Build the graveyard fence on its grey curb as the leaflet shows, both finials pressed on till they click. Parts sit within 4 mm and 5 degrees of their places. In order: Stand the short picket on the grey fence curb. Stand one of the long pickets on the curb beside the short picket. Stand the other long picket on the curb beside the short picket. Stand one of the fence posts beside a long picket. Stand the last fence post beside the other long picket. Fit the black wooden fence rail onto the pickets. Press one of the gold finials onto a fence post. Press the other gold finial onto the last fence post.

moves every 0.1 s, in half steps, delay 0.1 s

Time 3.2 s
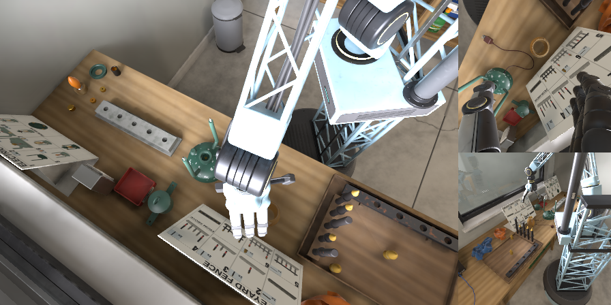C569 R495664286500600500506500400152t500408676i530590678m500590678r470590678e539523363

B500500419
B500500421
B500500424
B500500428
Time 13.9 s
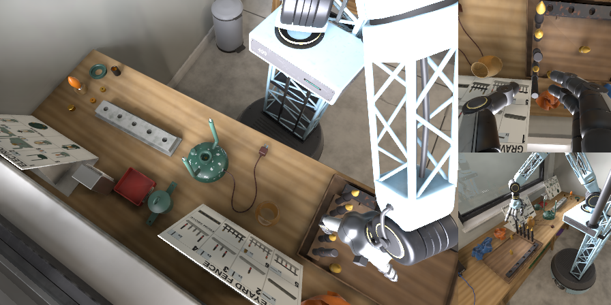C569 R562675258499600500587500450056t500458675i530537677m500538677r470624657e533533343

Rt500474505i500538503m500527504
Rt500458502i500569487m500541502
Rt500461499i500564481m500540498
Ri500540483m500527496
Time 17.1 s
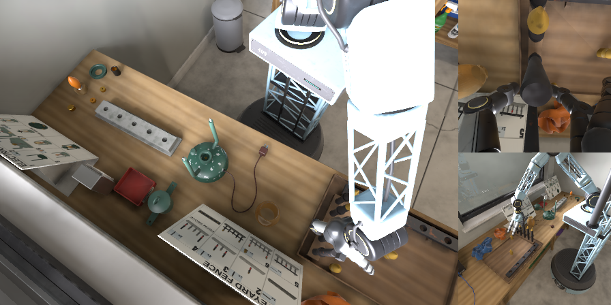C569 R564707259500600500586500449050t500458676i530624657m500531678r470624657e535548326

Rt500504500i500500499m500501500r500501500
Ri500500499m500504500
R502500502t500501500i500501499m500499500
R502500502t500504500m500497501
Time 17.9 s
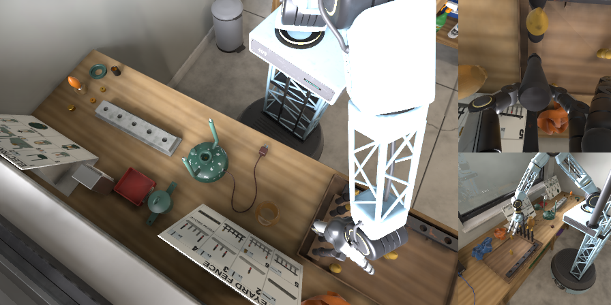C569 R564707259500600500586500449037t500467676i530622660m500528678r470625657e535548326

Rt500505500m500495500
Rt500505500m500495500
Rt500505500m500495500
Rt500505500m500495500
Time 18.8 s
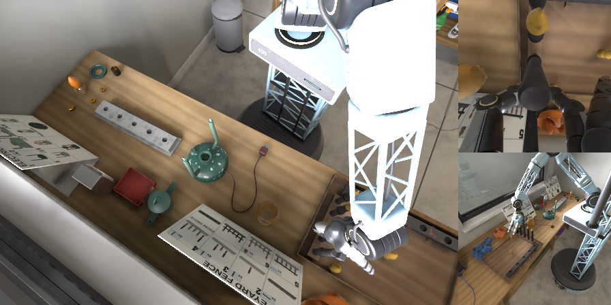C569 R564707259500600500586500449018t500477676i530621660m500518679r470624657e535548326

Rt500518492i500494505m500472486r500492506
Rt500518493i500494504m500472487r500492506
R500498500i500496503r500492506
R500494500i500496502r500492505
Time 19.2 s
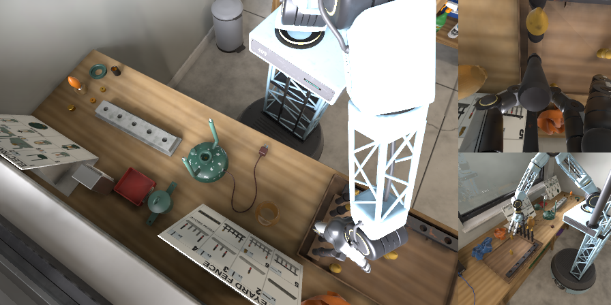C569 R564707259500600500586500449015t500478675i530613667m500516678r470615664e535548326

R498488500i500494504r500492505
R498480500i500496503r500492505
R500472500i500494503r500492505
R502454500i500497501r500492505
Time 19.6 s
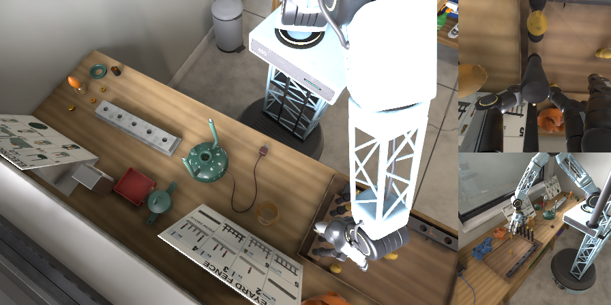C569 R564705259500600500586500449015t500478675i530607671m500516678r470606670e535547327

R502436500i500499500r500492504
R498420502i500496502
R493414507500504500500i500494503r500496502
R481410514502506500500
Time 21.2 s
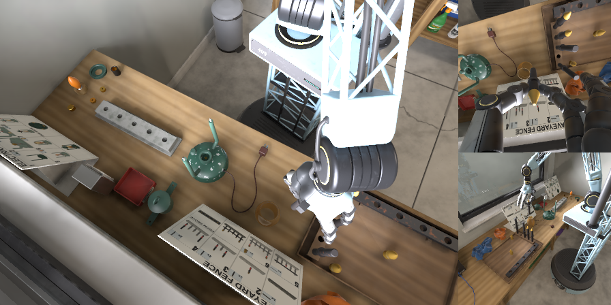C569 R532653280500600500567500426015t500478675i530595676m500516678r470595676e529516374

R421468551500522502500
R421470553502522502500
R421474551502522500500
R421478553502522500500
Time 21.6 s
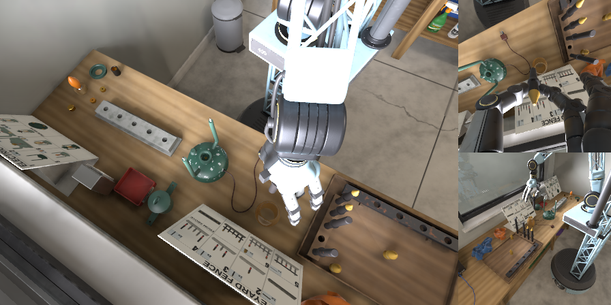C569 R516646291499600500554500416015t500478675i530595676m500516678r470595676e530512387

R421482555502522500500
R423484553502524500500
R425484553500524502500
R425486553500524502500
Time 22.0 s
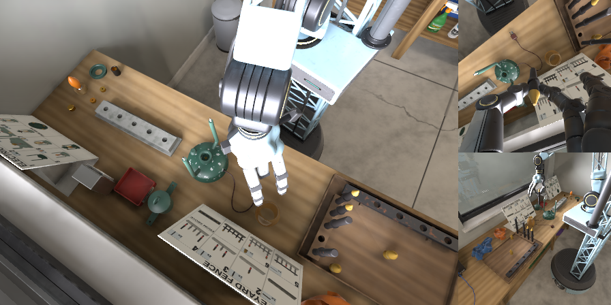C569 R500642303500600500540500408015t500478675i530595676m500516678r470595676e531510395

R425486553502524500500
R421488553502524500500
R421488553502524500500
R421488555500524502500
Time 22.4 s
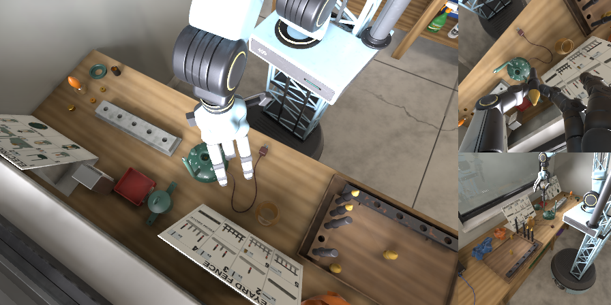C569 R484639314500600500523500403015t500478675i530595676m500516678r470595676e531509400

R421490555500524502500
R423494553502524500500
R423494551502524500500
R423496551502524502500
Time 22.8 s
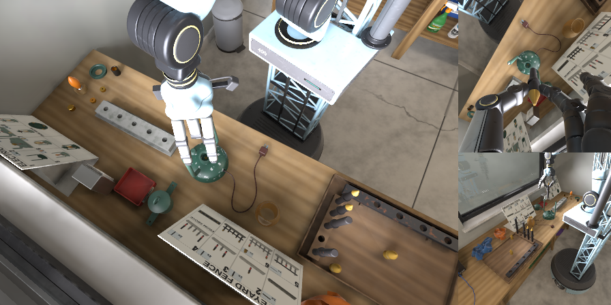C569 R468637326500600500506500400015t500478675i530595676m500516678r470595676e530508403

R423496553500524502500
R425502555500522500500
R426508557500520500500
R427516555502520502500
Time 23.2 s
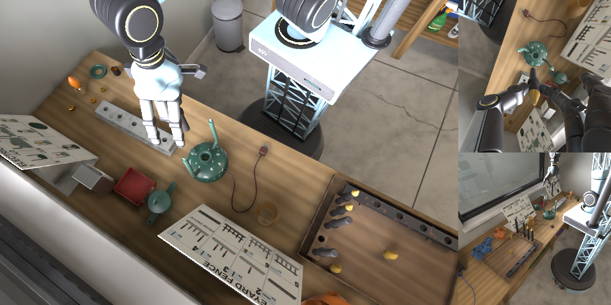C569 R452637337500600500489500401015t500478675i530595676m500516678r470595676e526509403

R425520555502520502500
R423526553500518502500
R423528553500518500500
R425530551500520502500
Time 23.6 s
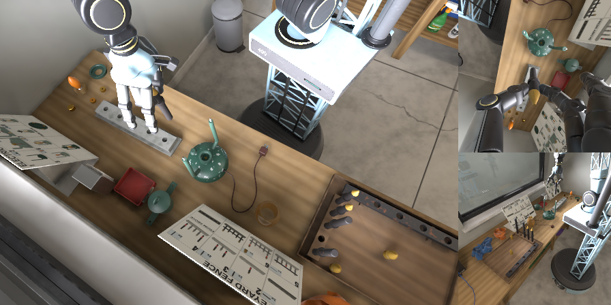C569 R436641349500600500475500403015t500478675i530595676m500516678r470595676e519510401

R427532547502520502500
R429536546502518502500
R431538546500516502500
R435542546500512500500
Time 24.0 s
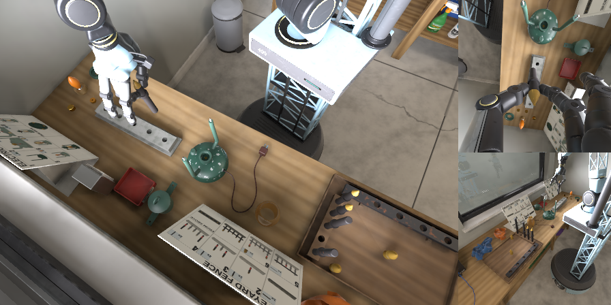C569 R421648359500600501461501408015t500478675i530595676m500516678r470595676e508514398

R438542544500508500500
R436548538500506502500
R438554536500506502500
R440560539500506502500
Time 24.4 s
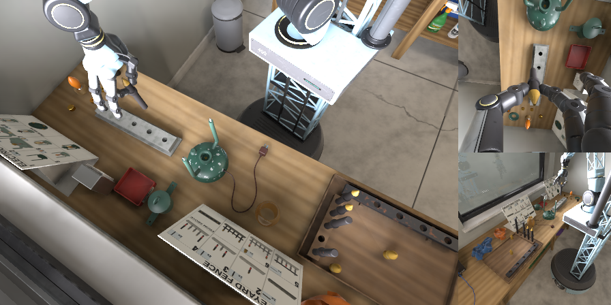C569 R407657368500600500455501411015t500478675i530595676m500516678r470595676e496519396

R442564537500506502500
R449564533500506502500
R457558526500504502500
R470544517500504502500
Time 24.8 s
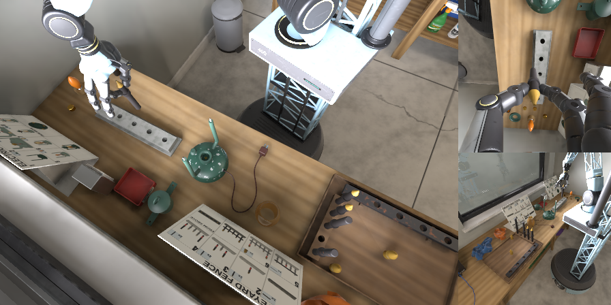C569 R395670376500600500451501413015t500478675i530595676m500516678r470595676e481526395

R479532512
R489516505
hold
hold
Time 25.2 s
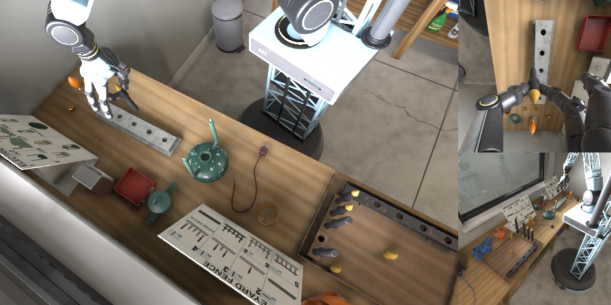C569 R390678379500600500449500414015t500478675i530595676m500516678r470595676e475531394

R502498500
hold
hold
R496502498
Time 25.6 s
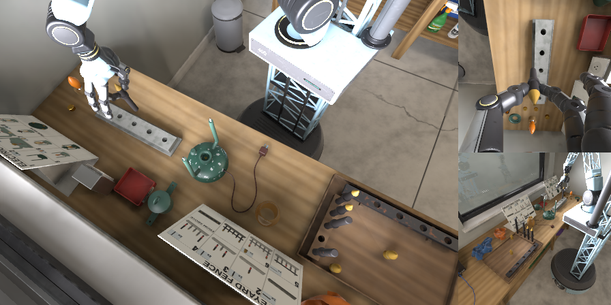C569 R390677379500600500449500414015t500478675i530595676m500516678r470595676e475530394

R488508497
R476516494
R471524491498500500500
R467532489
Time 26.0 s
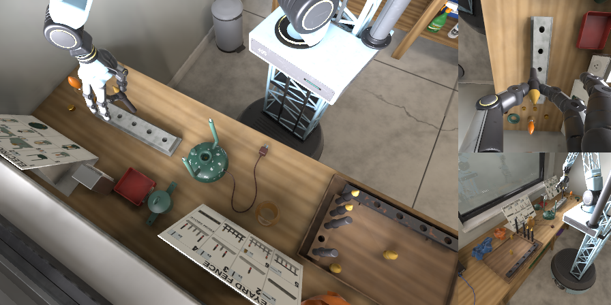C569 R387680378500600500449500414015t500478675i530595676m500516678r470595676e473532394

R469536489498498502500
R473540489
R480542494498498502500
R488542497
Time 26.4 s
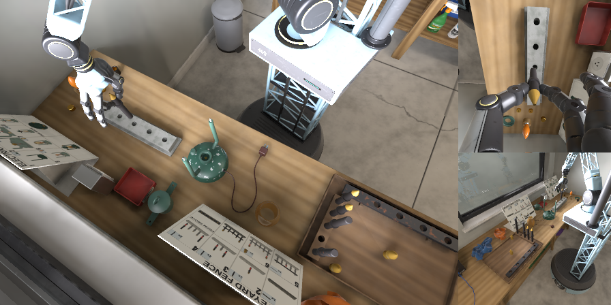C569 R381688376499600499450499413015t500478675i530595676m500516678r470595676e465538392

R496538498498500502500
R500532498498500502500
R500526500
R498516502
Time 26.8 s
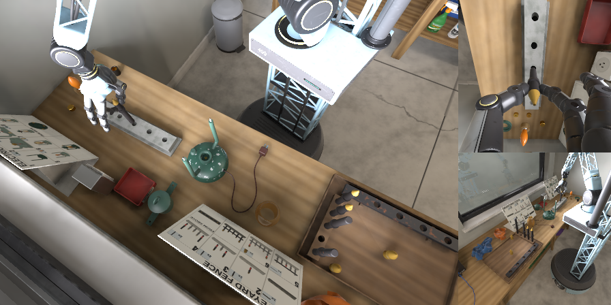C569 R380695376499600498451498413015t500478675i530595676m500516678r470595676e460543392

hold
hold
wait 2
R502502498
R504502498
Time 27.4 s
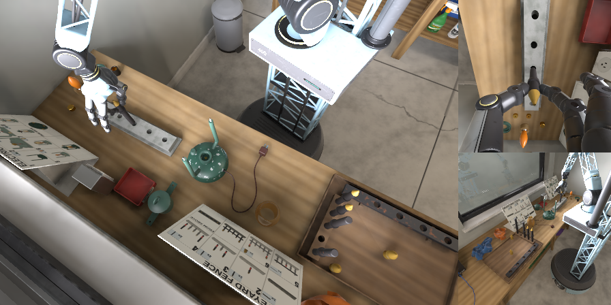C569 R380697376499600498451497413015t500478675i530595676m500516678r470595676e459544392

R504504498
R502504498
R502504500
R500504500
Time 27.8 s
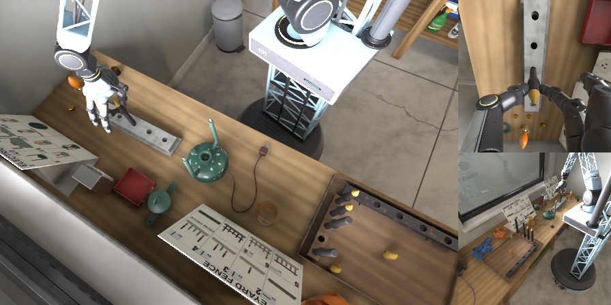C569 R380698375499600498451497413015t500478675i530595676m500516678r470595676e459544392

R500504502
R500504500
R502504500
hold
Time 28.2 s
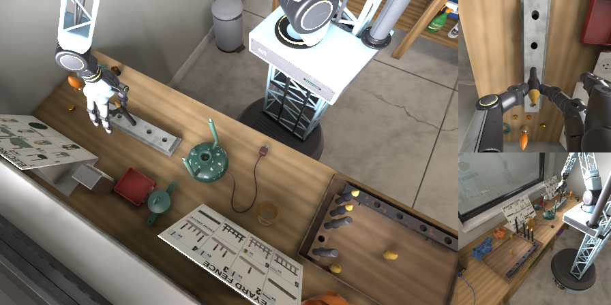C569 R380699376499600498451497413015t500478675i530595676m500516678r470595676e459544392

R500504500
R500504500
R500506500
R502504500
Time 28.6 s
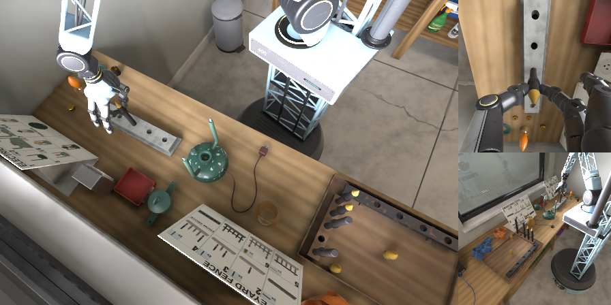C569 R380700375499600498451497413015t500478675i530595676m500516678r470595676e458545392

R502504500
R500504500
R500508502
R500508502
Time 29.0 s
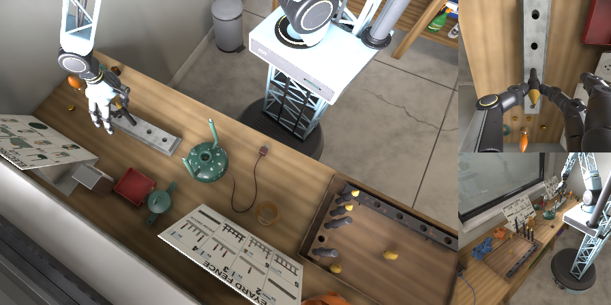C569 R381701375499600498451497413015t500478675i530595676m500516678r470595676e458545392

R500508500
R500508500
R500510500
R500510500
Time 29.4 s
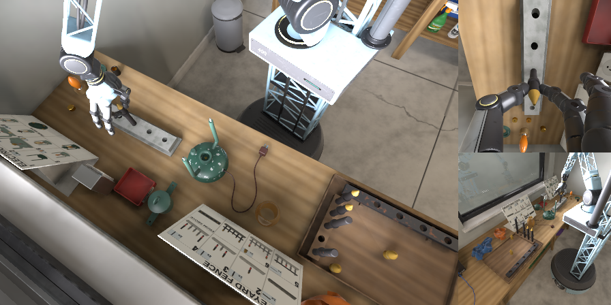C569 R380702376499600498451497413015t500478675i530595676m500516678r470595676e457546391

R500508500
R500508500
R500506500
R500504500
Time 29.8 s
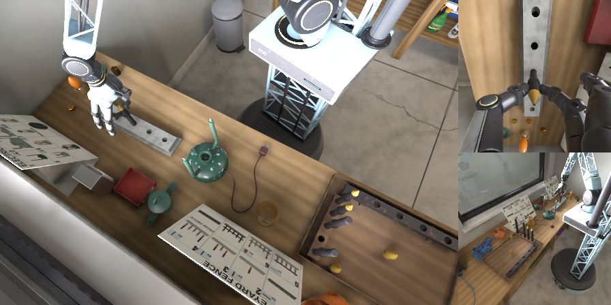C569 R380704376499600498451497413015t500478675i530595676m500516678r470595676e456548391

R500504500
R500504500
R500504500
R500504500
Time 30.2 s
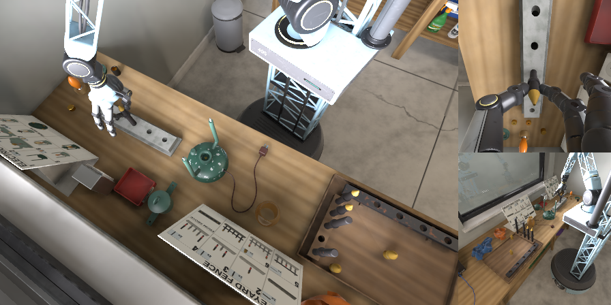C569 R380706376499600498451497413015t500478675i530595676m500516678r470595676e455548391

R502504500
R502506500
R500500500
hold
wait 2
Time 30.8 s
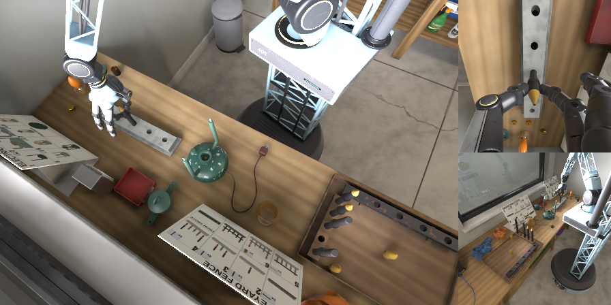C569 R380706376499600498451497413016t500477675i530595676m500517678r470595676e455548391

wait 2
Rt500516494m500475489
Rt500507498m500488496
Rt500499500m500499500
Rm500501500
Rt500499500
hold
Rt500498500i500502499m500501500r500502499
Rt500494500i500507497m500507500r500507497
Rt500488500i500518490m500513500r500518490
Rt500487500i500520488m500515500r500520488
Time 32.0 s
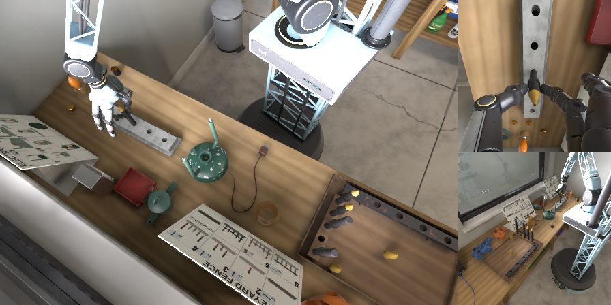C569 R380706376499600498451497413025t500473675i530599674m500522678r470599674e455549391

Rt500491500i500519487m500510500r500518488
Rt500497500i500514490r500513490
Ri500509493m500501500r500509493
R502492500i500505496r500506495
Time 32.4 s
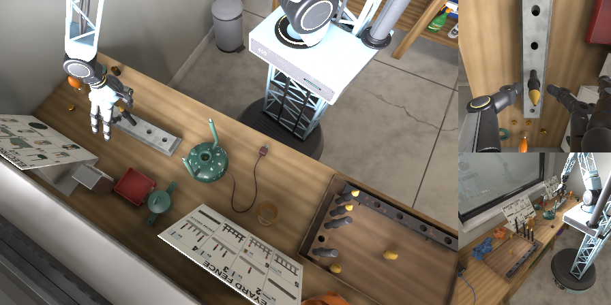C569 R380706376499600498451497413047t500464676i530621660m500534678r470620661e455549391

R502482500
R502470500
R502460500i500501499
R500456500
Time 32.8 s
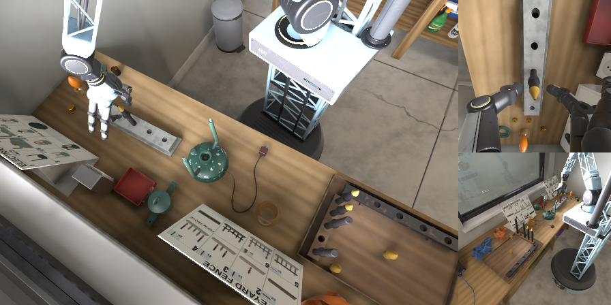C569 R381702376498600498451497413047t500464676i530624658m500534678r470624657e457546391

R500454500
R500460500
R500468498
R500480498
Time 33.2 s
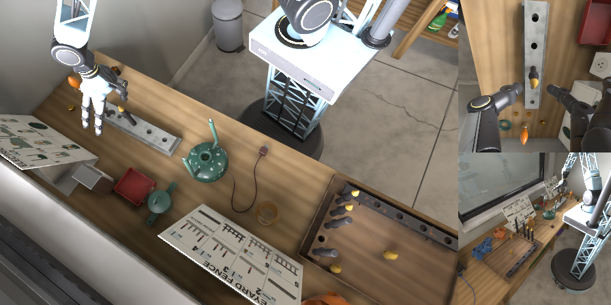C569 R381693376498600498451497413047t500464676i530624657m500534678r470624657e461542393

hold
hold
hold
R509488495
R519474490500498500500
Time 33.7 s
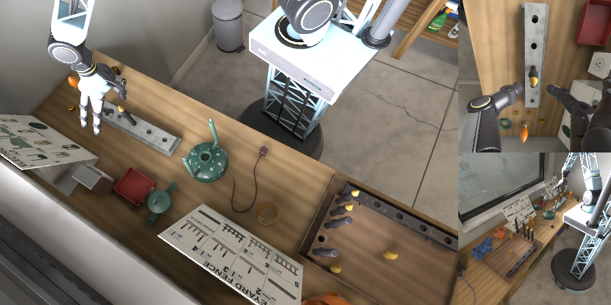C569 R381691375499600498451497413047t500464676i530624657m500534678r470624657e462541393

R534458483502496500500
R546448478502494498500
R557440475502494498500
R565436474502494498500
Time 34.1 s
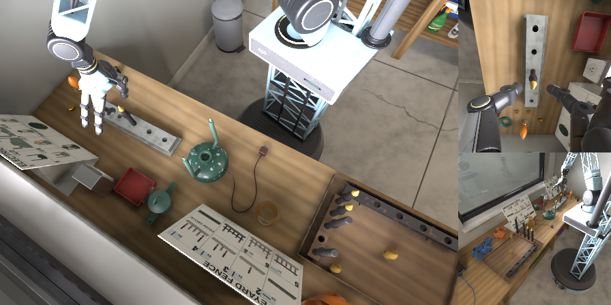C569 R387683372499600498453498412047t500464676i530624657m500534678r470624657e470535392

R569438472502494498500
R569446470502494498500
R571458470502492496500
R575466471502488496500
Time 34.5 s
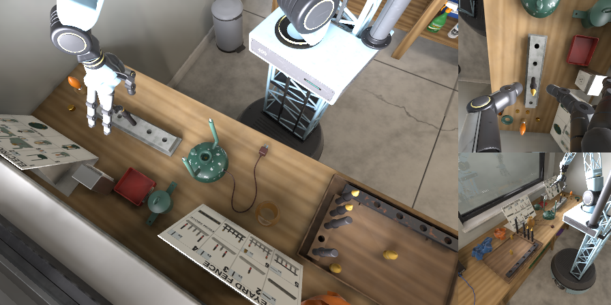C569 R401671366499600499457499410047t500464676i530624657m500534678r470624657e484525393

R577472469500486498500
R579474467500484498500
R581478467500482498500
R584480466500482498500
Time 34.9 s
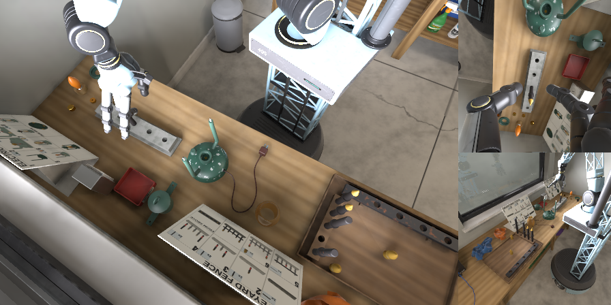C569 R417665360500600500466500406047t500464676i530624657m500534678r470624657e496519394

R588480466500482500500
R590480466500482500500
R590484466500482498500
R588488464500482498500
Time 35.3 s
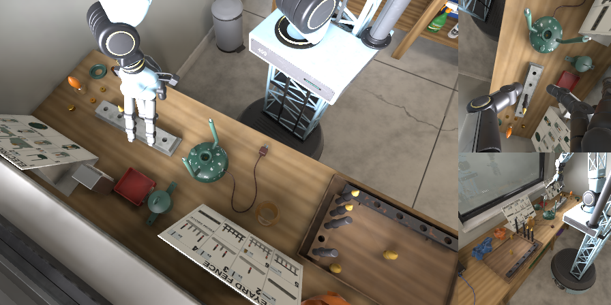C569 R435660352499600500479500402047t500464676i530624657m500534678r470624657e509514397

R588492464500482498500
R590494464500482498500
R590498466500482498500
R590498466500480498500
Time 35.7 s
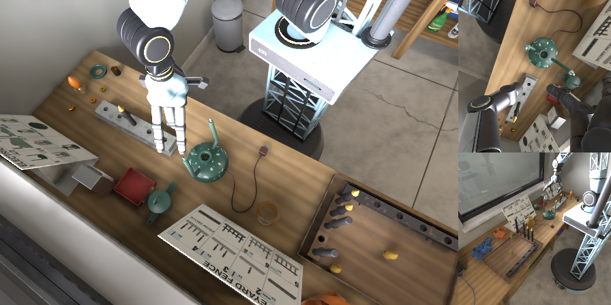C569 R453658344499600500492500400047t500464676i530624657m500534678r470624657e519511399

R588498464500478498500
R590498464500474498500
R588500464500474498500
R588500466498474498500
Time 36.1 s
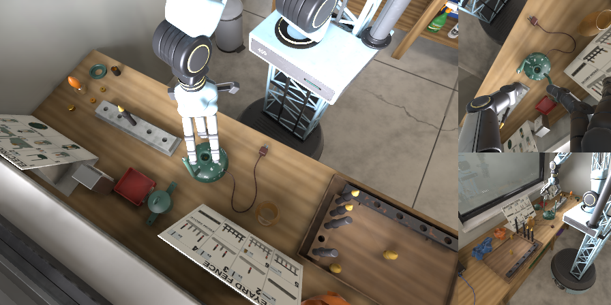C569 R472658337500600501508501400047t500464676i530624657m500534678r470624657e526509400

R586500464498474498500
R586500462500474500500
R584502460500476500500
R586504462498476498500
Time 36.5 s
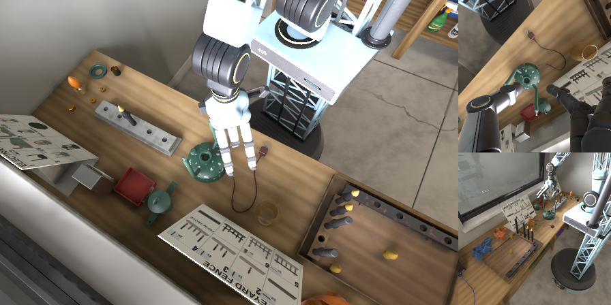C569 R490658329499600501527501404047t500464676i530624657m500534678r470624657e531509401

R586504464498474498500
R586504466500474498500
R586504466500474498500
R586504466500474498500
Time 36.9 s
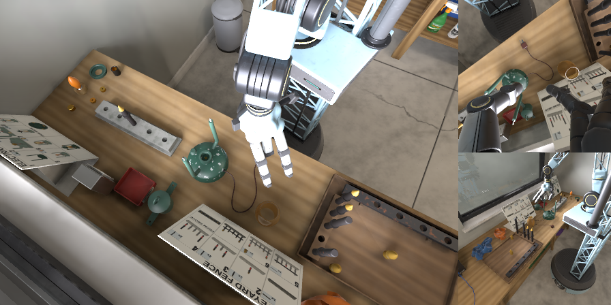C569 R508659321499600501544501410047t500464676i530624657m500534678r470624657e534509399

R586506466498476498500
R586506466498476498500
R585506468500476498500
R585506470500478500500
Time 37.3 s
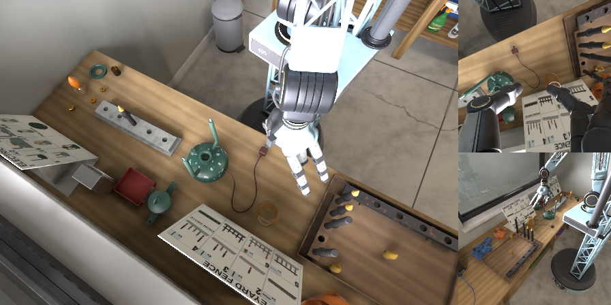C569 R526660313499600500560501420047t500464676i530624657m500534678r470624657e535509395

R589510470498480500500
R596514467498482498500
R600516465500484498500
R601520467500486498500
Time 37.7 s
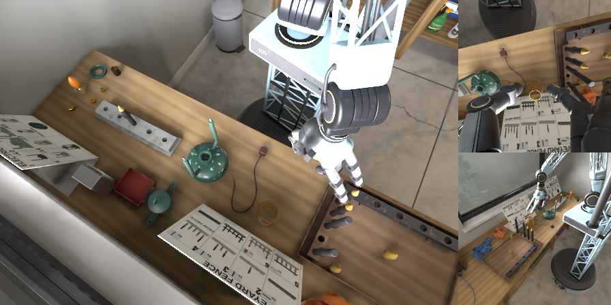C569 R545662306499600500571501430047t500464676i530624657m500534678r470624657e536511387

R599522469498486498500
R595526473498484498500
R587530472498484498500
R579536471500484500500
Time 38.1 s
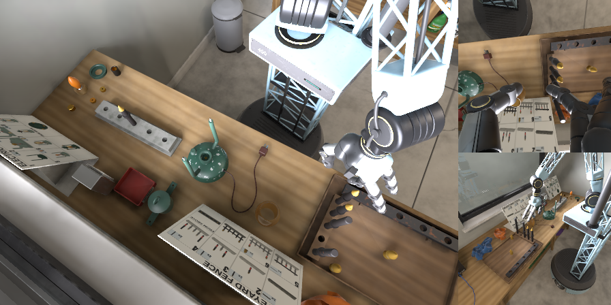C569 R565667299499600500578501438047t500464676i530624657m500534678r470624657e537515375

R563540474500484500500
R548546478498486498500
R534560485498492498500
R523576488498496498500
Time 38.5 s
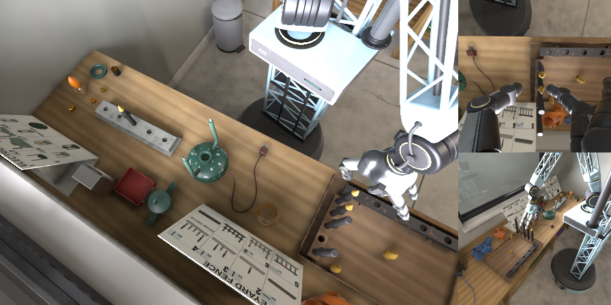C569 R579675294499600501585501447047t500464676i530624657m500534678r470624657e540521361

R515590489
R509594493498498500500
R502586498
R500574502
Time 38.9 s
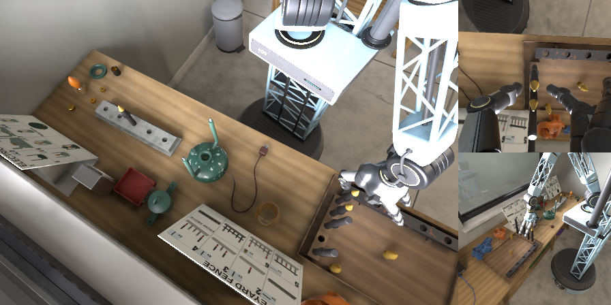C569 R583693291500600501586501449046t500464676i530624657m500534678r470624657e544530346

R500556502
R500540502
R500520500
hold
